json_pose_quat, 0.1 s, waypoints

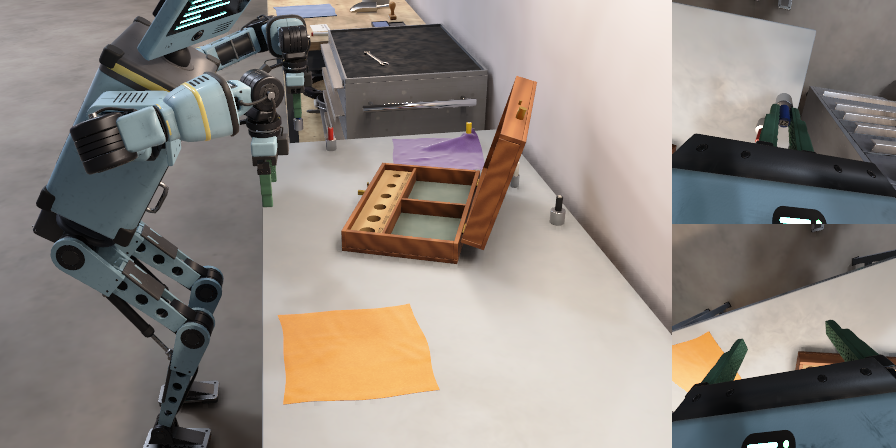R 387 -440 162, 0 0 -100, 0 100 0, 110. L 421 189 107, 0 0 -100, 0 100 0, 14. Base. Camera 529 -1808 794, -1 88 -47, 100 -1 -4
{"right": {"position": [0.387, -0.440, 0.162], "rotation": [0.000, 0.000, -1.000, 0.000], "gripper": 0.110}, "left": {"position": [0.421, 0.189, 0.107], "rotation": [0.000, 0.001, -1.000, 0.000], "gripper": 0.014}, "base": [0.000, 0.000, 0.000]}

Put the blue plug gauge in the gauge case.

{"right": {"position": [0.387, -0.440, 0.163]}, "left": {"position": [0.421, 0.188, 0.131], "gripper": 0.000}}
